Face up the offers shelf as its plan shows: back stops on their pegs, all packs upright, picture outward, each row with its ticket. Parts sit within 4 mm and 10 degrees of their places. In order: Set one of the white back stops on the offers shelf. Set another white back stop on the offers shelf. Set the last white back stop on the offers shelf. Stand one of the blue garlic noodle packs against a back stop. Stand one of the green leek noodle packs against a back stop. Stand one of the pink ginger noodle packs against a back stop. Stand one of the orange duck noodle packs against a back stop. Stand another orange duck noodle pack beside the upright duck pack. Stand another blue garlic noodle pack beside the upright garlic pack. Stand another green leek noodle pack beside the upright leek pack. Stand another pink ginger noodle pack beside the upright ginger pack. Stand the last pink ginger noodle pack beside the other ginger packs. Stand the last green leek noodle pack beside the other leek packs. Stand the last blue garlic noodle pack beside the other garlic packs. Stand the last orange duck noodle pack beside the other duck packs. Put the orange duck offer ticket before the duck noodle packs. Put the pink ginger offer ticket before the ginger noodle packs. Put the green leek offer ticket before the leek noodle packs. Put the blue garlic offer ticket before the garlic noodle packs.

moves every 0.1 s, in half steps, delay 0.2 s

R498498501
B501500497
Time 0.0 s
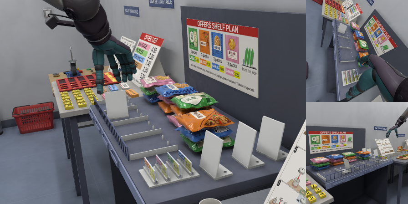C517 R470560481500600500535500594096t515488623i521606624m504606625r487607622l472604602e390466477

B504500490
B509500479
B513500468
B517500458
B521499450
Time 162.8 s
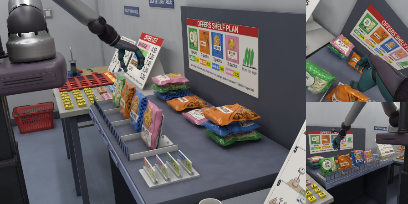C517 R474585648508600501594493533043t515518624i521575625m504575625r488576621l472578610e386474607

hold
hold
hold
hold
hold
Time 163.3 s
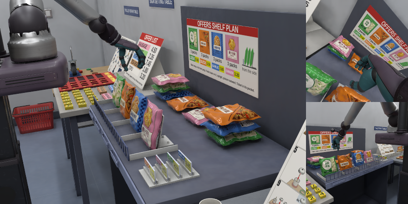C517 R473585646508600502594492533043t515518624i521575625m504575625r488576621l472578610e386474607

hold
R520502471500488500500t500493500i500507500m500507500r500507500l500508500
R544508447498478501500t500481500i500519500m500519500r500519500l500518497
R567510421498466501500t500474499i500529499m500530500r500524501l500525492e673428455
R579510408497460503500t500468494i500535491m500533494r500531494l499526487e692434440
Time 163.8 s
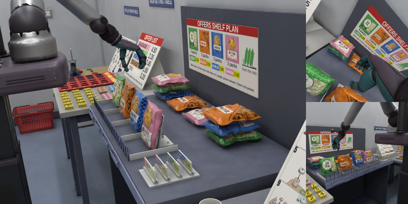C517 R476585643508600501592492538057t515511625i521583626m504583625r487583622l472586609e394470606

R584510402499454503500t500469489i500536481m500537483r500534486l497530477e695448426
R588510395499448503500t499473485i500527482m500525484e682470418
R591514387499446503500t498483488i500514489e671488412
R595516381497444503500t499491491m500505495r500508493e664500402
R598518378497444503500t500496495m500502499e654512396
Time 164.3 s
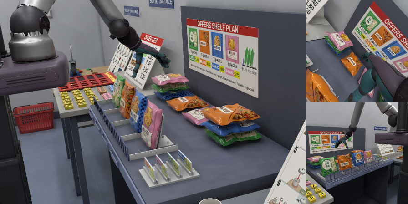C517 R494588623506600501575494566096t515467611i521630607m504629610r487626609l469624585e432460592

R604518373497442503500e641524400
R608520366495442503500
R609522364495442503500
R609524364494442501500
R607524365494442501500
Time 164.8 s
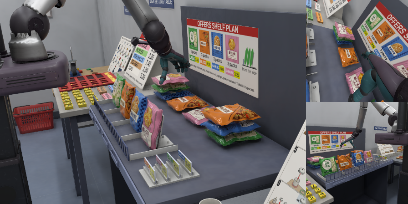C517 R517592598505600501541498591096t515464606i521630607m504631608r487631604l469625584e461466573

R605522365494442501500
R603524366494442501500
R601524370495442498500
R596524379497446497500
R587524392497450497500
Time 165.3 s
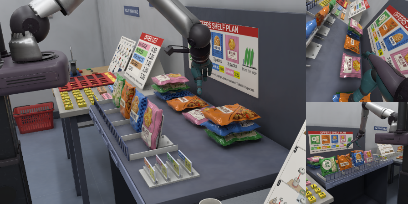C517 R540597570505600498499502600096t515464606i521630607m504631608r487631604l469625584e480484561

R573522409497458499500
R557520427497466499500
R540518448497478499500
R527514468499486498500
R514508483
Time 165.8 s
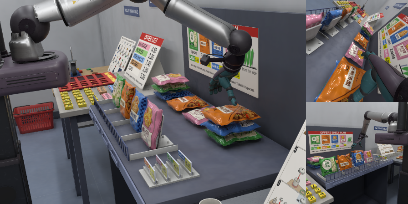C517 R555602551506600498469504595096t515464606i521630607m504631608r487631604l469625584e490506548

R506504493
hold
R498498501499500498500
hold
hold
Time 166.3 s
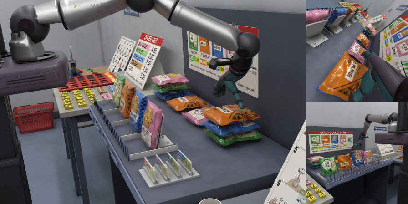C517 R557604549507600498467504594096t515464606i521630607m504631608r487631604l469625584e491510545

R496526500
R493552499
R493564499
R495556498499502498500
R497538499500512500500
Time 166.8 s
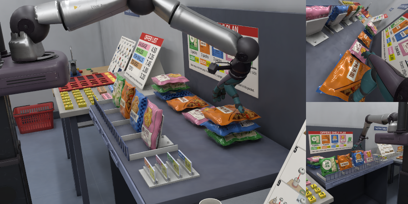C517 R556610549507600498467504594096t515464606i521630607m504631608r487631604l469625584e492514545

R498522501499526503500
R502510504500548504500
R503502505500568504500
R503500505501580506500t501500500
R503500505501586506500e490446516
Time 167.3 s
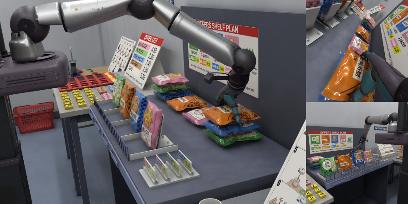C517 R557615549504600496490504599096t514463606i521630607m504631608r487631604l469625584e492513546

R503500505502586504500
R502500504503588501500
R500500504502588499500t502500500
R499500503502588499500
R499500503502586499500
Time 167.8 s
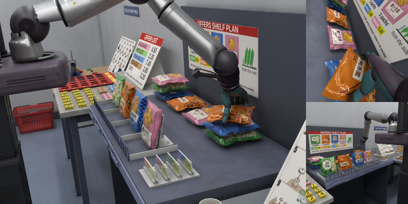C517 R558615550499600496551504586096t515463606i521630607m504631608r487631604l469625584e489501551

R501500502500586500500
R501500502500588500500
R502500504500588500500
R501500502499588498500
R503500501499588498500
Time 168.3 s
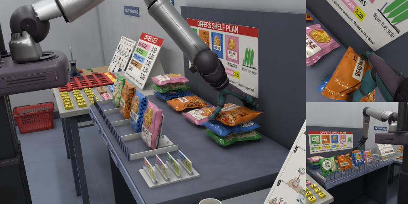C517 R558615551496600498592504538096t516463606i521630607m504631608r487631604l469625584e485494558

R503500501499586498500
R503498501501586497500t500501501r500500501
R504498500501588497500
R504498500504588498500
R504500498507588497500
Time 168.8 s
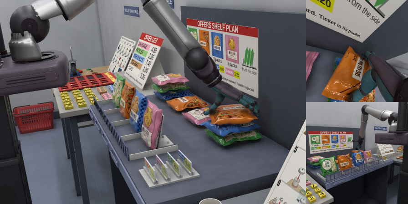C517 R559615551496600501597504475096t515463606i521630607m504631608r487631604l469625584e483490562

R503500497510586493500e502518514
R502500499510586489500r500499500
R502498499509584487500
R502498499509582485500
R500498496509578485500
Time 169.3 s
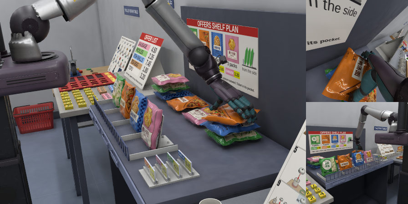C517 R560615551504600508563504423096t515464606i521630607m504631608r487631604l469625584e483493565

R500498496507568486500e504526514
R498494496504554489500
R499478498502534495500
R500458500501516497500
R500436500
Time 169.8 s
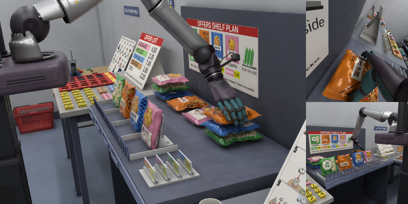C517 R560614550517598508522504402096t515464607i521630607m504631608r487631604l469625584e483497568

R497426499t500500499
R497434497
R497450497
R498470496
hold
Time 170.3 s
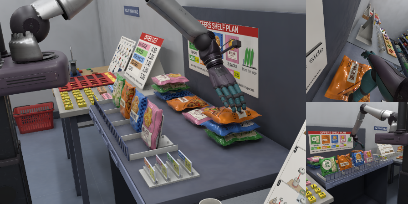C517 R560601550518598507520504402096t515464606i521630607m504631608r487631604l469625584e480488567

hold
hold
R491492495508514503500t500504505i500494506m500493506r500494505l502495506
R483488492516530506500t500512510i500488510m500487510r500488510l503490511
R475482485525546506500i500487510m500487510l502489511
R469480481529556506500t500509507i500485510m500487509r500489509l501489510
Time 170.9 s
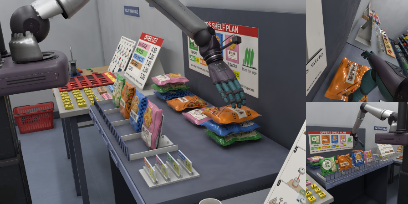C517 R560599550517598509516506401096t515466608i521627610m504627612r488628607l470622587e480486565

R465478481533560505500t500505504i500487509m500487508r500488508l500489509e505476438
R463478482535562504500t500504503i500487507m500487506r500488507l500490507
R460478481536562501500t500504502i500485504m500487503r500486504l500489507
R460480481536562497500t500505502i500486502m500488500r500487502l500491505
R459480484534562493500t500508504i500489500m500488500r500487500
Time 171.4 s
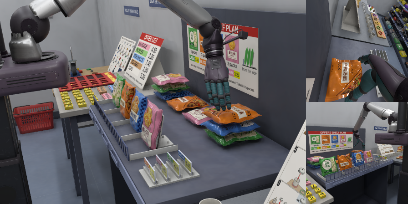C517 R553595547521595523475528407096t515479618i521606624m504606625r488609621l472605602e480480553

R459480484533562489500t500508504i500489500m500488500r500488500l501491504
R458482484532562488500t500511504i500495500m500488500r500488500l501491503
R458484484530562484500t500511502i500494500m500495500r500495500l501491503
R458486484528560480500t500509501i500496500m500496500r500495500l500496501
R460488485526558479500t500513500i500496500l500498500
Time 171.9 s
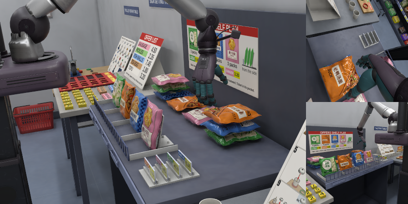C517 R546591544540586532441551437082t515491624i521589625m504587625r488588622l473590609e475471544

R464492488522552481500t500512500m500498500
R470496492517542484500t500503500i500497500
R478502495511532486500t500512501i500492500m500495500
R483506497507522490500t500505500i500498500m500499500
R489506496t500515499i500495500m500497500
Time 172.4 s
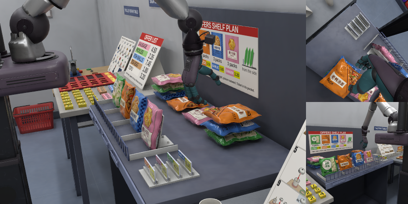C517 R539589542562574525432567472064t515505624i521583625m504585625r488585622l473587609e469464540

Rt500498499i500505500m500502500
hold
hold
hold
hold
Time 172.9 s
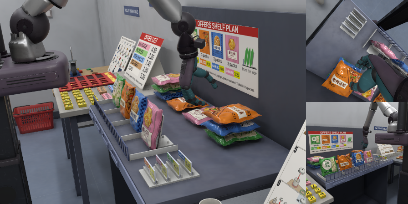C517 R538590541566571522432570478058t515511624i521583625m504584625r488585622l473587609e469463540

hold
R498498501
hold
R499500503
R498500501
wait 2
R501524502501500497500e517518512
R505550502e532536516
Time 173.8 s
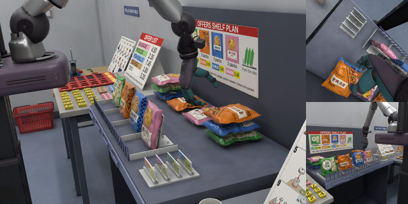C517 R538590541566572522432570478060t515509624i521584625m504584625r488585622l473587609e469464540

R511574504
R514578502
R523564507
R534542511
R546520514501500497500
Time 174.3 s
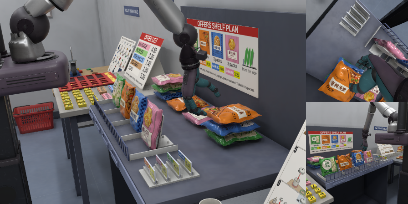C517 R541602542567571522433571478060t515509624i521584625m504584625r488585622l473587609e476473543

R551508516
R554502517
R555498519
R548496518500500496500
R539494513502500490500
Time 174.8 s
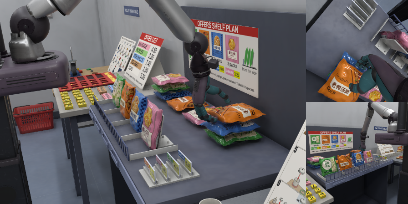C517 R551606545567570523433571478060t515509624i521584625m504584625r488585622l473587609e481480545

R528494509505500487500
R520492504505500487500
R512494501504500489500
hold
hold
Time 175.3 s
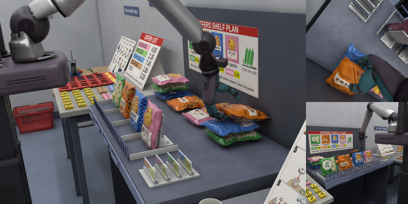C517 R558605548572565524438576480060t515509624i521585625m504585625r488585622l473587609e482482545

R498498501
hold
hold
Rt500506500i500495500m500495500r500495500l500494500
hold
Rt500506500i500495500m500495500r500495500l500495500
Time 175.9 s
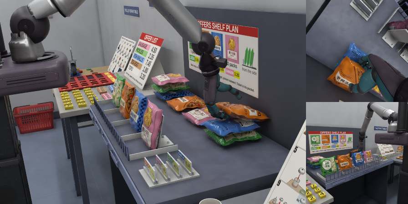C517 R559605548573564524439577480058t515510624i521584625m504584625r488585622l473585609e482482545

Rt500504500i500495500m500495500r500495500l500495500
Rt500504500i500495500m500495500r500495500l500495500
Ri500495500m500495500r500495500l500495500
Rt500503500i500495500m500495500r500495500l500495500
Rt500503500i500495500m500495500r500495500l500495500
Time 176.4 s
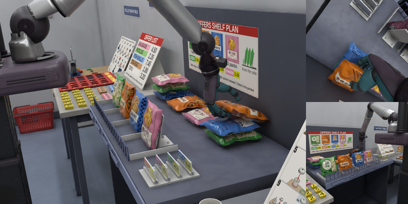C517 R559605548573564524439577480043t515518624i521575625m504576625r488576622l473577609e482482545

Rt500504500i500495500m500495500r500495500l500495500
Ri500495500m500495500r500495500l500495500
Rt500504500i500495500m500495500r500495500l500495500
Rt500504500i500495500m500495500r500495500l500495500
Rt500499500i500494500m500499500r500495500l500495500
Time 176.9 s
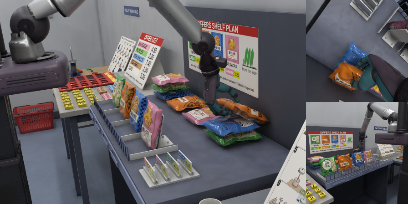C517 R559605548573564524439577480032t515522624i521568626m504569626r488569622l473569609e482482545

Rt500507499i500497499m500499499r500499500
Rt501522495i500492497m500496498r500498499l500499500
Rt503535489i500487495m500492497r500496499l500499500
R497498499t504535487i499485494m500492497
R497498499t504535487i499483494m500490497
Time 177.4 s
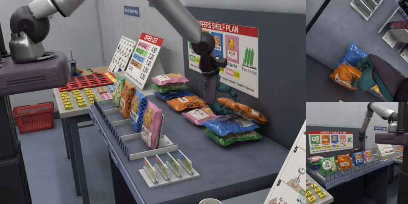C517 R559605548573564524440577480028t515523624i521565625m504566625r487567622l472566609e482482545

R492484497499500507500r501495498
R481462493494500516500t502533488i500481494l501498500e487478510
R469438490490500527500
R461420487489500534500
R457410487487502539500r500497499l500498500
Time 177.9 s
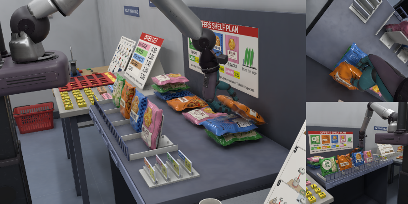C517 R556600547568569523434572478027t517524624i521566625m504566625r488566621l473564609e480478546

R453406484487502539500
R449404484488500536500
R442400479490500531500
R439404478492500526500
R440414479495500518500t500533488l500498499
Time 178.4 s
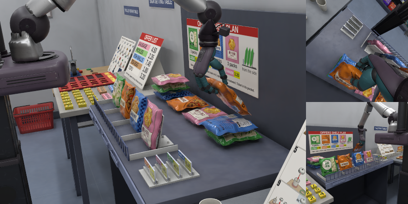C517 R546582544548587516418550473027t517524624i521566625m504566625r488566621l473564610e473470550

R449430484496500511500
R461448487497500508500
R474468492
R487484495
hold
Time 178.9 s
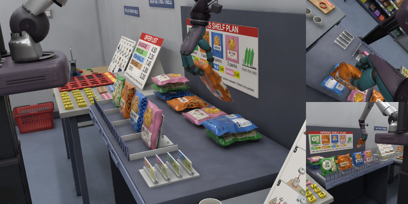C517 R536568541539591513414541472027t517524624i521566625m504566625r488565621l472563609e465461550

hold
Rt499534487l501499500
hold
R494498501500498500500
R482494513501482502500
R466488531500464504500
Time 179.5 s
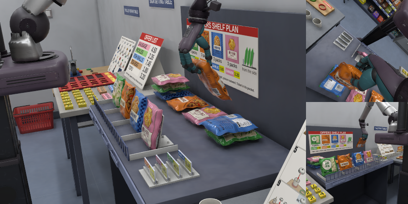C517 R535568540539591513413541471027t516524624i521566625m504566625r488566621l473564609e465461550

R451482547498446505500e465472510
R441480558496434506500e458468513
R437482564494428507500e455468516
R434484568493426508500e454470519
R435484570493424508500
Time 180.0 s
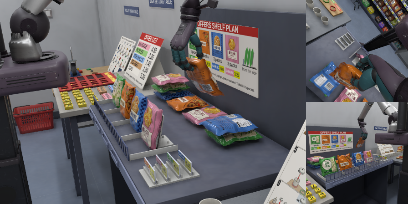C517 R527565549530593523426538445027t516524624i521566625m504566625r488566621l473564609e457455552

R435484570492424506500
R438484571492424506500
R437486569491426504500
R435488570491426504500
R435488570490426502500
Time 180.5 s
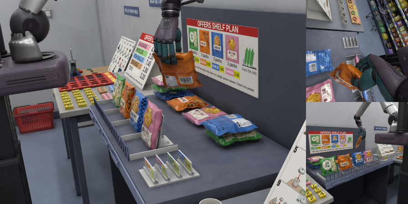C517 R513562564510595529465531411027t516524624i521566625m504566625r488566621l473564609e447449556

R435488570490424502500t499533487m501490496l500499500
R435490570489424501500
R433492570491424500500
R432492571490426498500
R432494571492426497500
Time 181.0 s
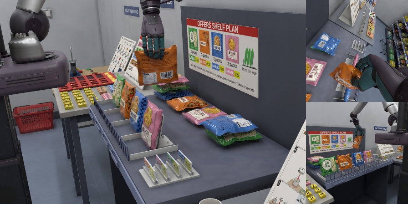C517 R499560579494597522517523404027t516524624i521566625m504566625r488566621l472564609e437445559

R432494571491426495500
R433498570491426495500
R433498570493424494500
R433502570493424494500e476494500
R431504569495424494500e478494501
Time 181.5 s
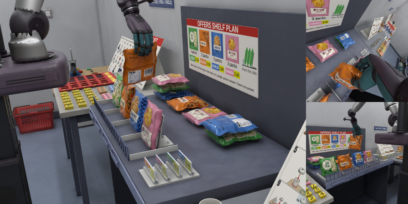C517 R485560594488599510566516426026t516524624i521566625m504566625r488566621l472564609e429442560

R431510569496426491500e482496504
R429514570498426490500
R429518570498426490500
R428524568498424490500
R428534568500424491500
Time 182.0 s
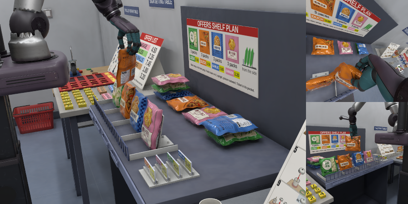C517 R471562610491600500596508472026t516524624i521566625m504566625r488566621l472564609e425442561

R429548566500426491500
R436572558501436493500
R448590546501448493500
R467596529501466497500
R484588512
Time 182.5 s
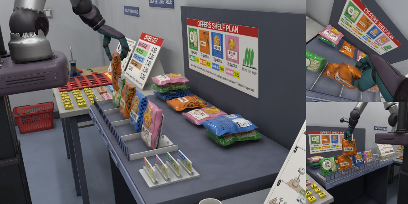C517 R457572624499600496597502524026t515524624i521565625m504566625r488566621l472564609e425446572

R495568503502494499500
R499548498
R499526498
hold
hold
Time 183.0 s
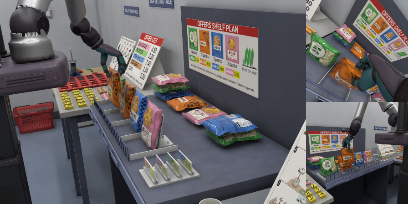C517 R454588627501600496594501535026t515524624i521565625m504566625r488566621l472564609e429454585

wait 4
R500498496
hold
hold
R500498496
hold
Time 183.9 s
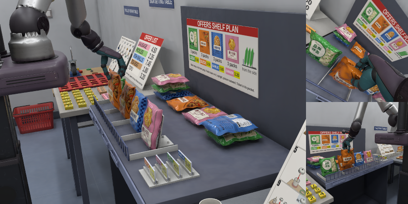C517 R454589627501600496594500534026t515524624i521565625m504566625r488566621l472564609e429454586

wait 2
R499516498498502501500m500489496r500498500l501498499
R499534498497504499500
R499550498497506499500
R499556498497504499500r501496499l501500500
R499552498
R498544496
